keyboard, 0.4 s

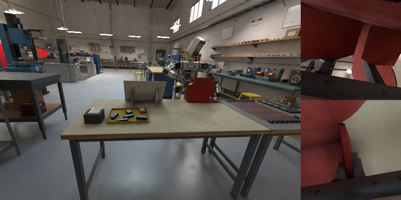R 468 455 1432, 3 85 -52, -99 -3 -11, 11. L 685 403 1478, -96 0 -28, 28 -1 -96, 57. Base. Camera 485, 1 32 95, 100 -5 0

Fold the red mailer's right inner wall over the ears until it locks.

R> f15 x2
